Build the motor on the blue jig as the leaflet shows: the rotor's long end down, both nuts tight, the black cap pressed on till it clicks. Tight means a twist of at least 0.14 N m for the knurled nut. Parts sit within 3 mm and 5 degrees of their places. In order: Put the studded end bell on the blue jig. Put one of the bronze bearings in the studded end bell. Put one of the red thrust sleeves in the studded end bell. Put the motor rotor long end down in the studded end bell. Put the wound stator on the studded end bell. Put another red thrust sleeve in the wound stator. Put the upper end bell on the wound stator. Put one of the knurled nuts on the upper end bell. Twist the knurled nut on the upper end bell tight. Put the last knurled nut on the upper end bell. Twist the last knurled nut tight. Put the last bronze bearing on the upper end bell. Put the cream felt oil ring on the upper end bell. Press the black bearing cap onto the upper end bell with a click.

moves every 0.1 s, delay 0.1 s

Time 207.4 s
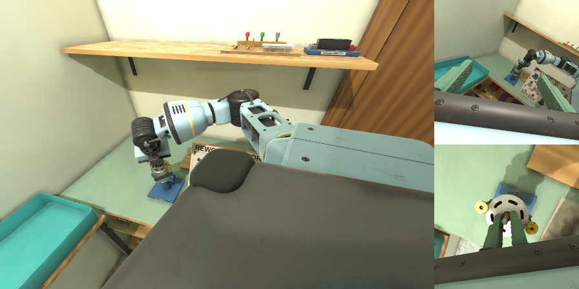C539 R438615363489594531595500532014e518551362 L403538183484506598596479517110e446602114 E439539

hold
hold
R500497500
R500489500
R500479500
R500471500
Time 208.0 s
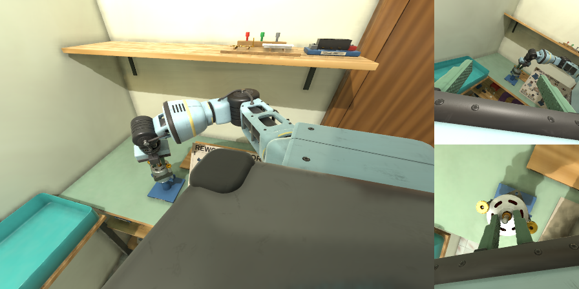C539 R438612363489594531595500532024e519550363 L403538183484506598596479517110e446602114 E439539

R500471500
R500483500
hold
hold
R500500500
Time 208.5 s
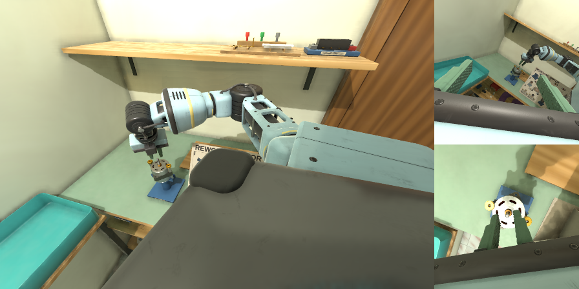C539 R438602363489594531595500532024e519547363 L403538183484506598596479517110e446602114 E439539

R501497500500500500518
R504488502500502500500
R509481505500504500500
R517480510500506500500
R527485516500508500500
R538491522500510500500
